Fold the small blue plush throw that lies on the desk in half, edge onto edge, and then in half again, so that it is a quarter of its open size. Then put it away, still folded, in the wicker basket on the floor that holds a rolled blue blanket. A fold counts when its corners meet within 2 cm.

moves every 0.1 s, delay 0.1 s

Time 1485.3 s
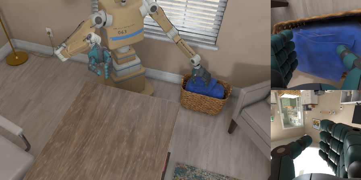C547 R456753517529514405596499529017t500477680i543520684m514520684r486520684l457520684e375791607 L660944683534592482419538544104t500566680i543436684m514436684r486436684l457436684e584844745

L501500503t500503501
L501500504t500503500
L501499504
L501499504
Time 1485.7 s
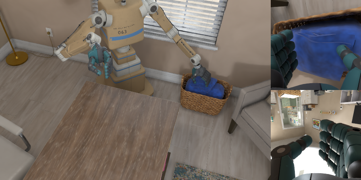C547 R457753517529514405596499530017t500477680i543520684m514520684r486520684l457520684e375791607 L660944685534592482419538544105t500567681i543436684m514436684r486436684l457436684e584843746

L501499503
L500498502
L500498503
L500497503
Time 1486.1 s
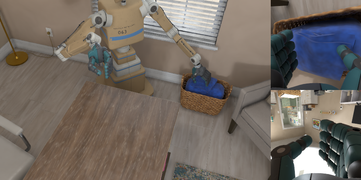C547 R457753517529514405596499529017t500477680i543520684m514520684r486520684l457520684e375790607 L660943685534592481419539544106t500568681i543436684m514436684r486436684l457436684e584843748

L500496502
hold
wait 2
L499498500
L499498499
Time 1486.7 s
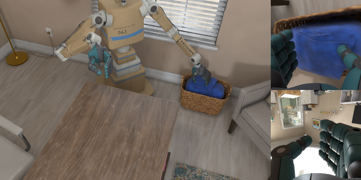C547 R457753517529514405596500530017t500477680i543520684m514520684r486520684l457520684e375790607 L660942686535592481419539543106t500568681i543436684m514436684r486436684l457436684e584843749

L498499498
L498499498t500500499
L498499497
L498500497
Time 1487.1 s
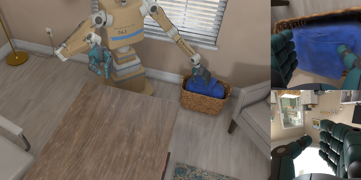C547 R457753517529514405596500530017t500477680i543520684m514520684r486520684l457520684e375790607 L660942685535592481419539544106t500568680i543436684m514436684r486436684l457436684e584843748

L498500497
L499500498
L499499499
hold
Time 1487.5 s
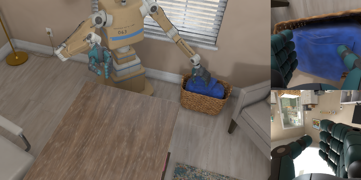C547 R457753517529514405596500530017t500477680i543520684m514520684r486520684l457520684e375790607 L659943684534592481419539544106t500568680i543436684m514436684r486436684l457436684e583844747

Lt500500501
hold
L500498500
L500496500
L499494499t500499500
L498493499
L498493500
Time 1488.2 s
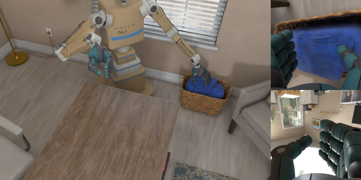C547 R457753517529514405596500529017t500477680i543520684m514520684r486520684l457520684e375790607 L659942683535592481419539544106t500568680i543436684m514436684r486436684l457436684e583844748

L499493500
L499492500
L499492500
L498493500
